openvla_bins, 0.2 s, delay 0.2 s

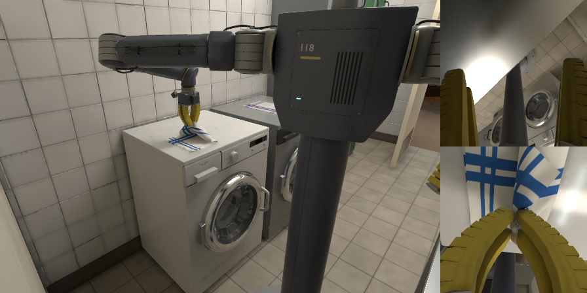R -141 -105 1218, 1 92 39, 68 -29 67, 1. L 289 51 245, 1 92 40, -100 3 -4, 110. Camera 1319, -1 -92 -40

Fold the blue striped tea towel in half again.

118 148 124 128 128 128 2 128 128 128 128 128 128 255
